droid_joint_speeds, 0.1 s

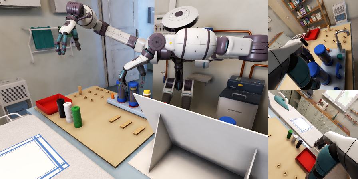R joints 35 110 21 100 103 -69 18, 664 -542 328, 0 0 -100, 100 0 0, 119, tips 21 -13 152, 30 130 154, 6 130 154. L joints 139 28 -90 105 95 -57 13, 684 -135 162, 0 0 -100, -40 92 0, 64, tips 21 -16 153, 30 -100 155, 6 -100 155. Torso joints 283. Base. Camera 1444 192 479, -85 -36 -38, -38 92 -2

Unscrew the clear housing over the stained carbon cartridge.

[0.00, 0.00, 0.00, 0.00, 0.00, 0.00, 0.00, 0.00, 0.000, 0.000, 0.000, 0.000, 0.000, 0.000, 0.000, 0.000, 0.000, 0.00, 0.00, 0.00, 0.00, 0.00, 0.00, 0.00, 0.53, 0.000, -0.030, 0.000, 0.000, 0.030, 0.000, 0.000, 0.030, 0.000, 0.000, 0.000, 0.000, 0.00]
